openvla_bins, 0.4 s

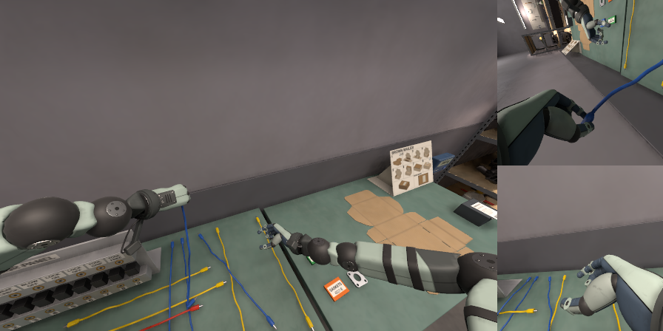R 46 265 598, -84 47 26, -7 -58 81, 29, tips 12 11 105, 12 68 106, 5 37 62, -9 34 56. L -204 94 494, -25 7 97, -94 23 -26, 3, tips 14 -28 104, 15 -49 105, 5 -38 53, -9 -37 47. Base. Camera 1593, 0 -82 -58

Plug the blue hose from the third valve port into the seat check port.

128 128 128 128 128 128 90 128 128 128 128 128 128 128 128 128 128 128 128 130 101 104 148 132 139 0 128 128 128 128 128 128 128 128 128 128 128 128 128 128 128
